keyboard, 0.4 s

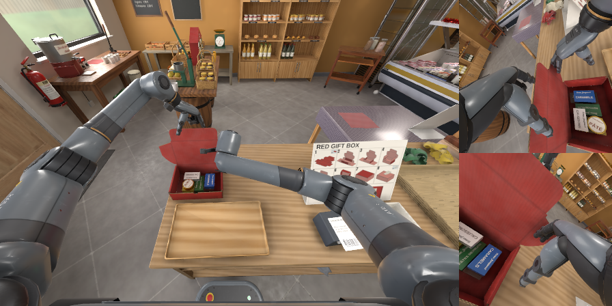R -22 525 473, 0 100 1, -3 -1 100, 92, tips 16 -8 123, 28 100 125, 6 101 125, -13 40 67. L -167 412 544, -11 99 -8, -82 -14 -55, 71, tips 17 13 122, 29 -105 124, 6 -44 75, -13 -40 66. Base. Head 0 46. Camera 1524, 0 72 70, 100 0 0

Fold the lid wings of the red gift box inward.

L> r1 s13 i1 l1 x1
